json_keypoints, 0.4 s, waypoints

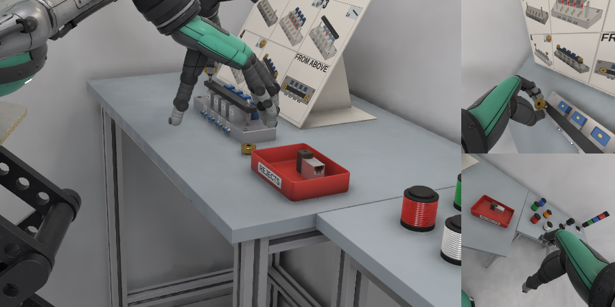R 410 -170 187, 0 0 -100, 99 17 0, 96, tips 15 -12 123, 21 106 124, 4 106 125, -13 107 122, -28 104 102. L 385 423 99, 0 0 -100, 1 -100 0, 20, tips 15 -30 124, 23 -65 125, 6 -65 125, -10 -42 56, -22 -41 51. Camera 410 -1021 466, 1 93 -36, 100 -1 2
{"right": {"points": [409.6, -170.5, 306.8, 352.6, -180.1, 186.7, 467.0, -160.4, 186.9], "thumb": [14.9, -12.0, 123.1], "index": [21.1, 105.6, 124.2], "middle": [4.0, 106.3, 125.3], "ring": [-12.5, 106.7, 121.6], "little": [-28.2, 104.4, 102.2]}, "left": {"points": [384.3, 422.8, 218.8, 384.8, 402.9, 98.8, 384.6, 443.3, 98.9], "thumb": [15.3, -29.6, 124.1], "index": [23.4, -64.7, 125.2], "middle": [6.3, -65.3, 124.9], "ring": [-10.4, -42.2, 55.9], "little": [-22.0, -41.2, 51.1]}}

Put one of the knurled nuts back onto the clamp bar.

{"right": {"points": [409.7, -170.6, 306.7, 352.7, -180.2, 186.6, 467.0, -160.5, 186.9]}, "left": {"points": [385.1, 421.8, 215.8, 385.5, 409.2, 95.8, 385.4, 434.8, 95.8], "thumb": [16.2, -45.7, 119.4], "index": [23.0, -56.7, 123.3], "middle": [6.0, -57.5, 122.0], "ring": [-10.6, -42.4, 55.6], "little": [-21.5, -41.2, 51.0]}}
